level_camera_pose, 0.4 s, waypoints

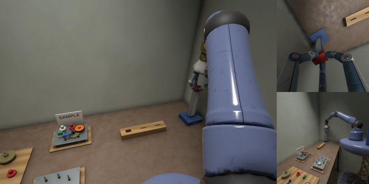R 306 365 696, -6 100 7, -80 -9 60, 25, tips 0 -21 144, 13 9 144, -21 11 145. Base. Camera 586, 1 50 87, 100 -2 0
R577591424494600507420491560025t500500500i500500500m500500500 B500500500

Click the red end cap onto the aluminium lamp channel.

R576594424494600507420491560010t499516493i495499498m523479482
